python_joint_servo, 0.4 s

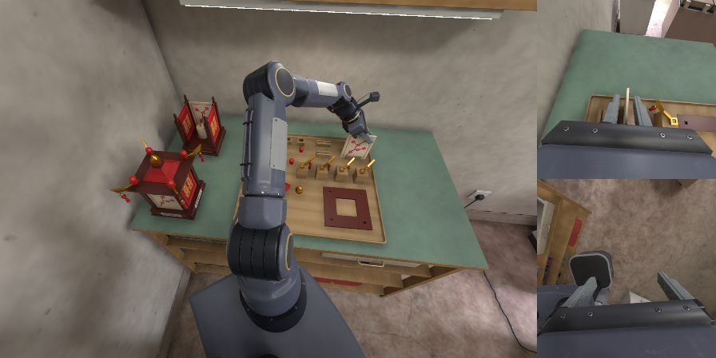R joints 28 1 1 83 -18 87 -28, 342 -463 347, 0 0 -100, 0 -100 0, 110. L joints 50 46 29 71 7 42 -79, 616 424 124, 57 -41 -72, -57 -82 1, 24. Torso joints 480. Base. Head 62 55. Camera 6 64 723, 27 51 -82, 88 -47 0
right.servo_j([0.485, 0.015, 0.012, 1.447, -0.311, 1.519, -0.481])
right.gripper.move(0.110)
left.servo_j([0.875, 0.803, 0.508, 1.235, 0.128, 0.728, -1.381])
left.gripper.move(0.024)
torso.move(0.480)
base.move(0.000, 0.000, 0.000)
head.move(1.081, 0.959)

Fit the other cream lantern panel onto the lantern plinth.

left.servo_j([0.876, 0.801, 0.508, 1.237, 0.128, 0.727, -1.381])
left.gripper.move(0.000)
